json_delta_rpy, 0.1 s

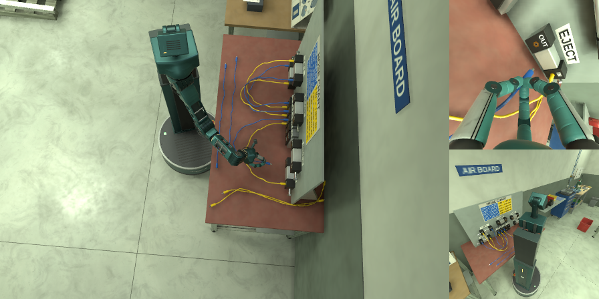R 495 364 105, 34 73 -59, 91 -10 40, 0, tips 0 -10 153, 5 3 152, -9 5 154. Base. Camera 973 -48 2122, -29 10 -95, 25 97 3

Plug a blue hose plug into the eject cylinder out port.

{"arm": {"position": {"x": 0.2, "y": 3.4, "z": -0.1}, "rotation": {"roll": 0.0, "pitch": 0.0, "yaw": 0.6}}}
